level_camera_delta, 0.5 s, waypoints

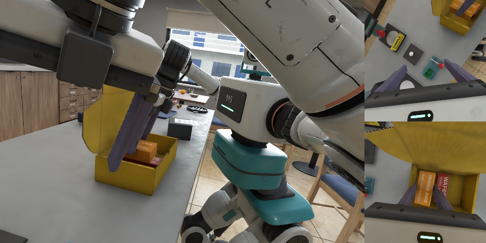R -97 220 511, -29 96 2, 20 4 98, 54. L -134 121 216, -33 92 22, 84 18 51, 128. Base. Camera 319, 4 25 97, 99 -14 0

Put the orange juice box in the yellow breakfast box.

R495558499494499501489 L500500500 B500500500
